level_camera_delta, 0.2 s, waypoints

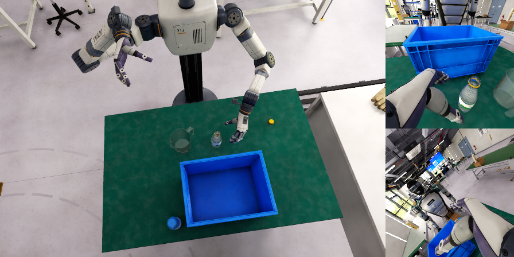R -238 679 525, 75 24 -62, -64 4 -77, 96, tips 15 -12 123, 21 106 124, 4 106 125, -13 107 122, -28 104 102. L 135 1193 480, -58 80 -11, -19 0 98, 94, tips 15 7 124, 21 -101 125, 4 -101 125, -13 -102 122, -28 -101 104. Camera 1350, -5 92 39, 100 6 0

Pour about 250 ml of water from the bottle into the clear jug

R500500501500500500500 L494513499500503497501t500500500i500500500m500500500r500500500l500500500
